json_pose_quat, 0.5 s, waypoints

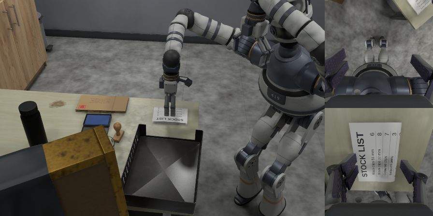R 448 -261 48, 1 1 -100, -69 -72 -1, 87. L 280 -29 330, 0 0 -100, 0 -100 0, 120. Camera 1213 643 962, -49 -62 -61, -78 62 0
{"right": {"position": [0.448, -0.261, 0.048], "rotation": [0.004, -0.928, 0.372, -0.002], "gripper": 0.087}, "left": {"position": [0.280, -0.029, 0.330], "rotation": [0.000, 1.000, 0.000, 0.001], "gripper": 0.120}}

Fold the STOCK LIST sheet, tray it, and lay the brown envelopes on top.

{"right": {"position": [0.436, -0.264, 0.078], "rotation": [0.001, -0.928, 0.372, -0.002], "gripper": 0.100}, "left": {"rotation": [0.001, 1.000, 0.000, 0.001]}}
